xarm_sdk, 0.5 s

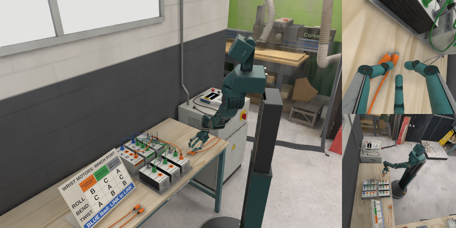R 347 -308 54, 61 30 -74, 71 -61 34, 29, tips 0 -23 153, 20 11 153, -20 11 153. Base. Camera 86 1326 1252, 22 -85 -48, -97 -24 -2
arm.set_servo_cartesian([347.2, -307.9, 53.9, 155.2, -35.9, 64.6])
arm.set_gripper_position(167)
arm.move_thumb(0.0, -22.7, 152.7)
arm.move_index(19.8, 11.4, 152.6)
arm.move_middle(-19.8, 11.4, 152.9)
base.move(0.0, 0.0, 0.0)

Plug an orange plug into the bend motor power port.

arm.set_servo_cartesian([314.8, -299.0, 45.3, 152.2, -34.0, 76.8])
arm.move_thumb(0.0, -22.4, 152.7)
arm.move_index(19.9, 11.9, 152.7)
arm.move_middle(-19.9, 11.9, 153.0)
